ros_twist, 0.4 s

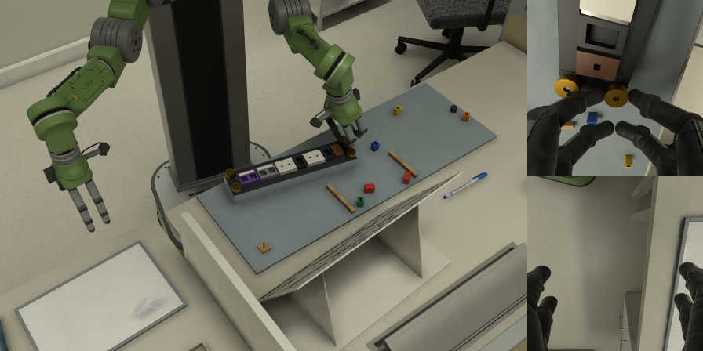R 407 -428 92, 0 0 -100, 97 25 0, 126, tips 18 -74 147, 18 74 147, -18 74 147, -18 -74 147. L 423 229 69, -5 25 -97, -98 -19 0, 22, tips 18 20 146, 18 -19 146, -18 -8 143, -18 8 143. Base. Camera 1370 -361 1129, -63 24 -74, 37 93 -2

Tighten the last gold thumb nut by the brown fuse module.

right_twist: {linear: {x: 0.000, y: 0.000, z: 0.000}, angular: {x: 0.00, y: 0.00, z: 0.00}}
right_gripper: {position: 0.126}
right_thumb: {thumb_x: 0.000, thumb_y: 0.000, thumb_z: 0.000}
right_index: {index_x: 0.000, index_y: 0.000, index_z: 0.000}
right_middle: {middle_x: 0.000, middle_y: 0.000, middle_z: 0.000}
right_ring: {ring_x: 0.000, ring_y: 0.000, ring_z: 0.000}
left_twist: {linear: {x: -0.027, y: -0.023, z: 0.001}, angular: {x: 0.02, y: 0.00, z: 2.22}}
left_gripper: {position: 0.016}
left_thumb: {thumb_x: 0.000, thumb_y: -0.011, thumb_z: -0.003}
left_index: {index_x: 0.000, index_y: 0.016, index_z: -0.005}
left_middle: {middle_x: 0.000, middle_y: -0.002, middle_z: 0.003}
left_ring: {ring_x: 0.000, ring_y: 0.002, ring_z: 0.003}
cmd_vel: {linear: {x: 0.000, y: 0.000}, angular: {z: 0.000}}
